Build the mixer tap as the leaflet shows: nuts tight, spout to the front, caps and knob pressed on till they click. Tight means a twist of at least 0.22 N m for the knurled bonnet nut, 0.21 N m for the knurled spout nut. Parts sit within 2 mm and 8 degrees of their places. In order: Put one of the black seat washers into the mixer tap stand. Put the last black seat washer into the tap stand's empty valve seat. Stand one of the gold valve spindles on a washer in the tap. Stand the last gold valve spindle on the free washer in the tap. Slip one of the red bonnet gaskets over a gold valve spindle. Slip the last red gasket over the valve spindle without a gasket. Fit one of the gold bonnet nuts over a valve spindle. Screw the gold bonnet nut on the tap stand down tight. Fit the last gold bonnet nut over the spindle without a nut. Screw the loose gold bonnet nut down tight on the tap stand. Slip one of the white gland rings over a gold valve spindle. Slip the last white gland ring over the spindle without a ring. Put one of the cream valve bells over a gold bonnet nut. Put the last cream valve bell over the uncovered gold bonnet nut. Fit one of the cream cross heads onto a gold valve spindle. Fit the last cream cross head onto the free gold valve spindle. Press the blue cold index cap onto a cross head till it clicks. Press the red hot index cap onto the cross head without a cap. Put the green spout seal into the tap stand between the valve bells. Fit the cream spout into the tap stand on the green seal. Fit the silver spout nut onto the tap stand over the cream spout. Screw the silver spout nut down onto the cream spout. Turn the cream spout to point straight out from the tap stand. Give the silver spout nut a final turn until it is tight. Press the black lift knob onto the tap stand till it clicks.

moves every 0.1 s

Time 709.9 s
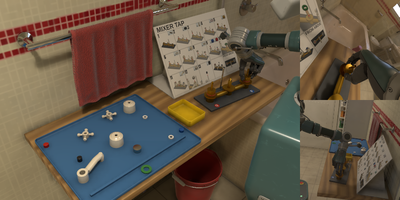C535 R604658521500600501590500545027t514524624i525566626m506568625r490543556l478542551e641590452

R500498498500520500500
R500498498500520500500
R500498498500519500500
R500499498500519500500
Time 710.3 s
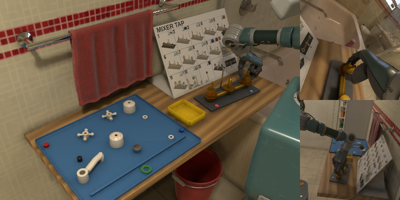C535 R604658521500600501598500518027t515525624i525566626m506568625r490543556l478542551e635588456

R500499498500520500500
R500498498500520500500
R500498498500520500500
R500499498500520501500
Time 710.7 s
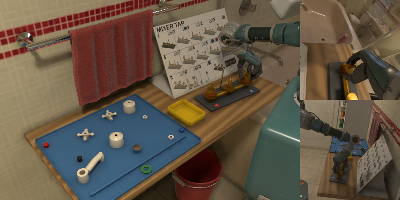C535 R604658521500600500600500490027t515525624i525566626m506568625r490543556l478542551e628587459

R500499498500520500500e481496507
R500499498500520500500e482495507
R500498498500520500500
R500498498500520500500
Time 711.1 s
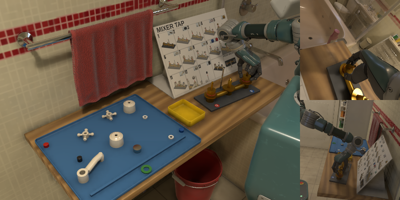C535 R604658521500600500593500463027t515524624i525566626m506567625r490543556l478542551e622586462

R500499498500519500500
R500499498500519500500
R500499498500520500500
R500499498500520500500
